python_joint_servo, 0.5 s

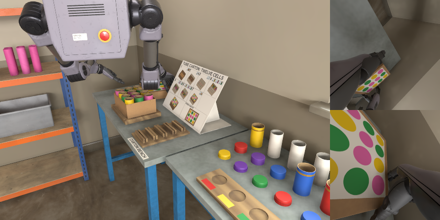R joints 18 -2 70 -39 -62 24, 556 -355 820, -15 -38 -91, 93 -37 0, 96, tips 15 -12 123, 26 103 125, 5 107 126, -11 40 66, -27 37 60. L joints 32 -10 64 53 -64 97, 668 -25 964, 32 -91 25, -27 17 95, 30, tips 55 -104 74, 30 -143 97, 5 -154 102, -20 -144 98, -44 -122 85. Torso joints 508. Base. Camera -1033 -184 1374, 91 -7 -40, -9 -99 -4
right.servo_j([0.309, -0.036, 1.213, -0.676, -1.085, 0.424])
right.gripper.move(0.096)
right.move_thumb(0.015, -0.012, 0.123)
right.move_index(0.026, 0.103, 0.125)
right.move_middle(0.005, 0.107, 0.126)
right.move_ring(-0.011, 0.040, 0.066)
right.move_little(-0.027, 0.037, 0.060)
left.servo_j([0.564, -0.174, 1.120, 0.933, -1.125, 1.700])
left.gripper.move(0.030)
left.move_thumb(0.055, -0.104, 0.074)
left.move_index(0.030, -0.143, 0.097)
left.move_middle(0.005, -0.154, 0.102)
left.move_ring(-0.020, -0.144, 0.098)
left.move_little(-0.044, -0.122, 0.085)
torso.move(0.508)
base.move(0.000, 0.000, 0.000)

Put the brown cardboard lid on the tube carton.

right.servo_j([0.426, -0.128, 1.020, -0.803, -1.060, 0.524])
right.move_index(0.025, 0.105, 0.125)
right.move_little(-0.027, 0.038, 0.059)
left.move_little(-0.044, -0.121, 0.086)
